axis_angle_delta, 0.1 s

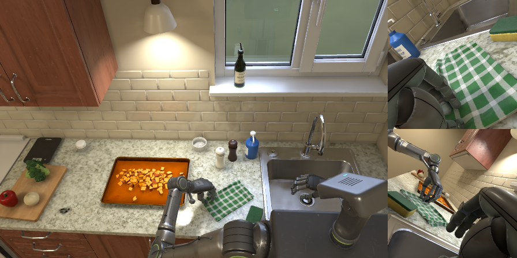R 545 -39 988, 11 60 -79, 15 78 61, 40, tips 18 26 148, 25 84 149, 5 84 149, -15 85 145, -33 88 130. L 533 404 932, 1 -16 -99, -60 79 -13, 16, tips 18 -39 148, 25 -73 149, 5 -73 149, -15 -74 145, -33 -76 130. Camera -384 311 2292, 73 11 -68, 9 -99 -7

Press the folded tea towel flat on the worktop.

right position: 0.0 0.0 0.0; gripper: 4.0; thumb: 0.0 0.0 0.0; index: 0.0 0.0 0.0; middle: 0.0 0.0 0.0; ring: 0.0 0.0 0.0; little: 0.0 0.0 0.0
left position: 0.2 -0.3 -0.1; rotation: 0.84 0.54 -0.01 1.5; gripper: 3.8; thumb: -0.1 1.5 0.0; index: 0.0 -0.9 0.0; middle: 0.0 -1.0 0.0; ring: 0.0 -0.9 0.0; little: 0.0 -0.9 0.0
